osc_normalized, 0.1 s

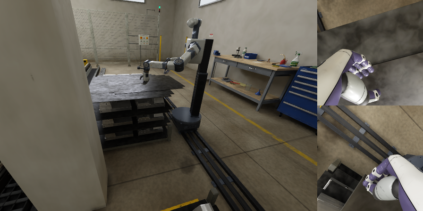R 389 -520 749, 63 23 -74, -69 -25 -68, 0, tips 13 49 122, 21 52 126, 4 51 124, -12 51 122, -28 53 109. L 633 347 855, 56 -57 -60, 41 -44 80, 38, tips 15 -21 125, 21 -74 125, 4 -74 126, -12 -74 122, -28 -76 109. Base. Camera 369 1781 1315, 3 -88 -47, -100 -6 4

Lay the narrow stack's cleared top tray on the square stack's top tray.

[-0.113, 0.024, -0.018, -0.011, 0.020, -0.032, 0.99, 0.000, 0.000, 0.000, 0.000, 0.000, 0.000, 0.000, 0.000, 0.000, 0.000, 0.000, 0.000, 0.000, 0.000, 0.000, -0.013, -0.017, 0.025, 0.002, 0.007, -0.022, 0.20, 0.000, 0.000, 0.000, 0.000, 0.000, 0.000, 0.000, 0.000, 0.000, 0.000, 0.000, 0.000, 0.000, 0.000, 0.000, 0.000, 0.000, 0.000]
